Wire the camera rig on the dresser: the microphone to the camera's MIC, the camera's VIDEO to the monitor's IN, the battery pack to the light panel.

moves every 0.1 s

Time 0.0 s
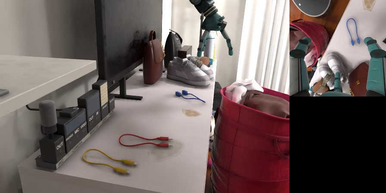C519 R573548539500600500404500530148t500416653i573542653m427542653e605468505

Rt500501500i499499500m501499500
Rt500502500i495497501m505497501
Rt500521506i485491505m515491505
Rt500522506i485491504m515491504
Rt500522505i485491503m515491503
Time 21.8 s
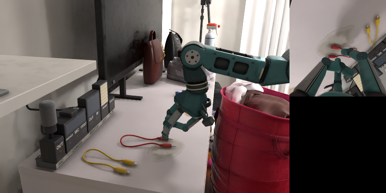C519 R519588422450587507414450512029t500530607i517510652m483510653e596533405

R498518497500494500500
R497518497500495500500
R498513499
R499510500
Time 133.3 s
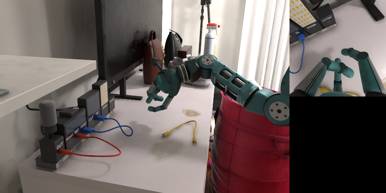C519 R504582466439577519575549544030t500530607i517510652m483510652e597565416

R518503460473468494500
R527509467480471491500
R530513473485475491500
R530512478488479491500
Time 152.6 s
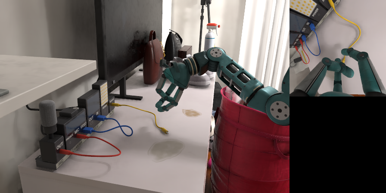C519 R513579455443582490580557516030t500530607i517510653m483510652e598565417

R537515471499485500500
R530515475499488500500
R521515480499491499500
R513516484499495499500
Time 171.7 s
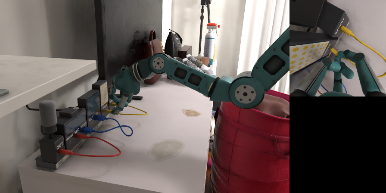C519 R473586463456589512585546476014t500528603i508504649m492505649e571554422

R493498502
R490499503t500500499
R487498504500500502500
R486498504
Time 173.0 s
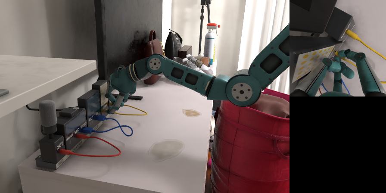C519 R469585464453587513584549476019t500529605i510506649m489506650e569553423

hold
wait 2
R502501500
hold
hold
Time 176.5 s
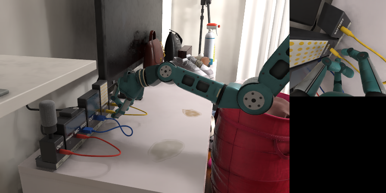C519 R473587463445582515579557479030t500530606i517510652m483510652e577558420

hold
Ri494496501m506496501
Ri487492493m513492493
Ri487492493m513492493
Ri487493492m513492492
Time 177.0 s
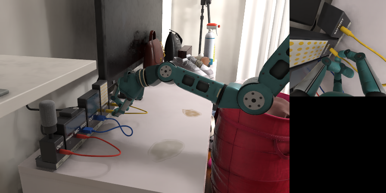C519 R473587463445582515579557479018t500530606i509505649m491505650e577558420

Ri488493491m513493491
hold
Rt500499499i488493492m512493492
Rt500499497
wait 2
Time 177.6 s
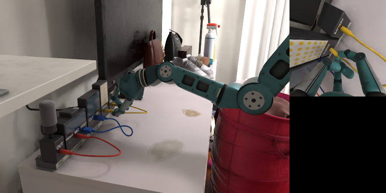C519 R473587463445582515579557479016t500529604i509505648m491505649e577558420

hold
R500500500
R500500499
R498500499
R496500500
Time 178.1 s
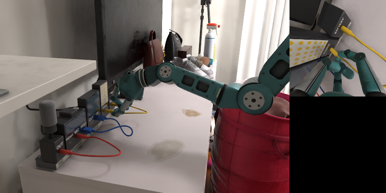C519 R473587463445582515579557479016t500529604i509505648m491505649e577558419

R494500501
R491499502500500501500
R488499503
R487499504
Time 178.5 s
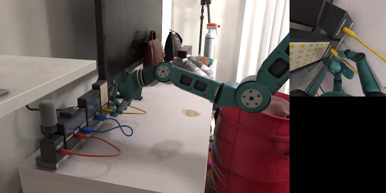C519 R471588463445582515580557479016t500529603i509505648m491505649e575557420

hold
hold
hold
Rt500500501
Rt500500502
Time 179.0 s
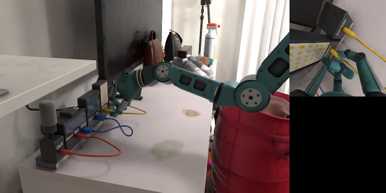C519 R471588463445583515580556479016t500529604i509505648m491505648e575556421

hold
hold
R495498501
R498498500
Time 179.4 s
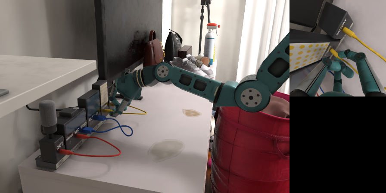C519 R471588463445582515580557479016t500529605i509505648m491505649e575557420

R502499499
R505498498
R505498498
hold
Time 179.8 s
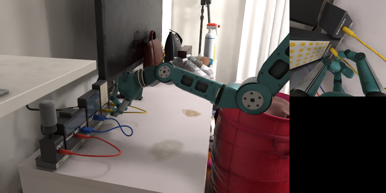C519 R472587463444582515579558479016t500529605i509505648m491505649e577558420

hold
hold
Rt500501501i506504499m494504499
R503500499
Rt500500497
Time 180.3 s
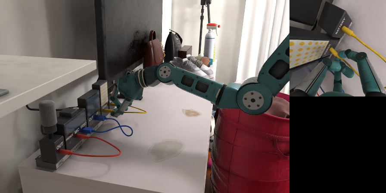C519 R473587462444582515579558479021t500530606i511507647m489507648e577558419

Rt500499497i507504500m493504500
Ri505503503m495503503
Ri502501503m497501503
Ri499499502m501500502
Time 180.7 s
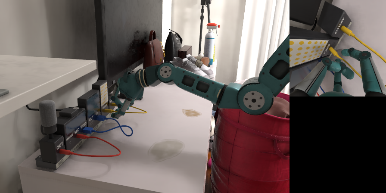C519 R473587463444582515579558479030t500529603i518510649m482510650e577558419

Ri499499502m501499502
Rt500500501i500500502
Rt500501502
Rm500500501
Rt500501503i500500501
R500499500t500500501
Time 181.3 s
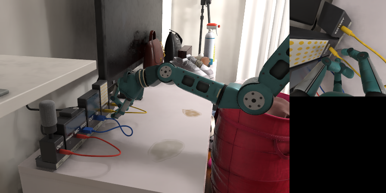C519 R473587462445582515579557479030t500530606i517510652m483510652e577558419

R502494499t500500501
R504487499
R508480499500499500500
R513475498500498500500
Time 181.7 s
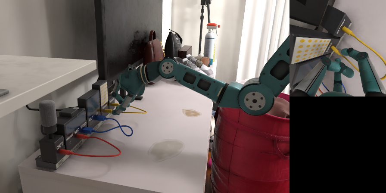C519 R475582462444582515579558479030t500530607i517510653m483510653e578558419

R520474497500497500500
R525475497500496500500
R527479498500496499500
R524484498500497499500
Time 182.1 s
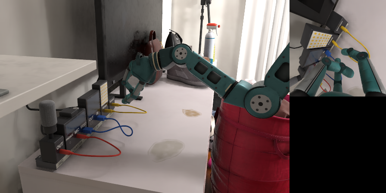C519 R484572461444582512580558483030t500530607i517510653m483510653e583560419

R515492499500498500500
R505497500
hold
hold
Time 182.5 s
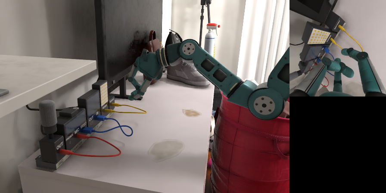C519 R488570461443582511580558485030t500530607i517510653m483510653e585561419

hold
hold
R511498500500498500500t500467539
R522495500500497500500t500452544i504503500m496503500
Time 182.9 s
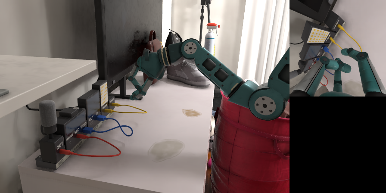C519 R491569460443582510581558486021t500516629i517510653m483510653e586561419

R529494501500496500500t500449535i509505500m491505500
R531493501499496500500t500462512i514508500m486508500
R531494501499496500500t500472504i516509500m484509500
R531494500500495499500t500477502i516509500m484509500
